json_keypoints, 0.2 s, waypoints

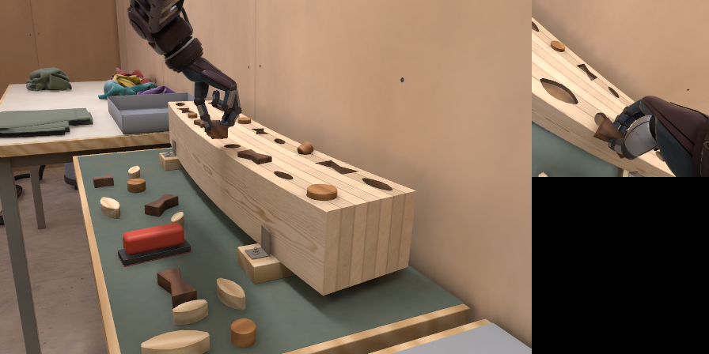R 371 -300 955, 0 0 -100, 86 -51 0, 11, tips 12 27 104, 20 51 105, 6 51 105, -9 36 47, -18 35 43. Base. Camera -178 -921 1126, 70 64 -31, 68 -73 1
{"arm": {"points": [371.9, -299.6, 1075.1, 358.2, -291.9, 955.1, 384.7, -307.5, 955.0], "thumb": [12.2, 27.2, 104.2], "index": [20.4, 50.5, 105.1], "middle": [6.0, 50.5, 104.9], "ring": [-8.5, 35.8, 46.7], "little": [-18.1, 34.7, 42.8]}, "base": [0.0, 0.0, 0.000]}

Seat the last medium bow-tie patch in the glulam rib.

{"arm": {"points": [425.2, -281.6, 1079.7, 416.3, -276.2, 959.7, 433.2, -286.9, 959.7], "thumb": [15.2, 46.2, 97.2], "index": [18.4, 39.7, 101.1], "middle": [4.3, 41.5, 101.0], "ring": [-8.7, 36.0, 46.4], "little": [-17.7, 34.7, 42.9]}, "base": [-0.1, 0.2, 0.000]}
